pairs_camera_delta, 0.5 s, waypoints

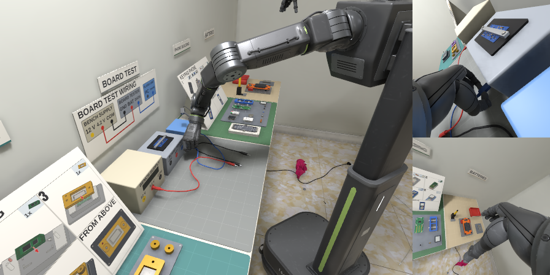R 407 -629 1177, 1 85 52, -46 -46 76, 81, tips 13 -10 103, 18 89 104, 3 89 105, -11 90 102, -24 88 86. L -70 53 992, 1 86 52, 34 -49 81, 3, tips 18 -28 90, 15 -48 91, 5 -38 53, -9 -36 47, -18 -35 43. Base. Camera 596, -1 -85 -52

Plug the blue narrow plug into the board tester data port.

R: position x=+0 y=+0 z=+0 | L: position x=+7 y=+1 z=-2 rotation rx=+0.3 ry=-1.3 rz=-0.9 grip=-3 thumb thumb_x=+0 thumb_y=-6 thumb_z=-3 index index_x=+1 index_y=+5 index_z=-2 middle middle_x=+0 middle_y=+0 middle_z=+0 ring ring_x=+0 ring_y=+0 ring_z=+0 little little_x=+0 little_y=+0 little_z=+0 | base forward=+0 left=+0 turn_left=+0.0
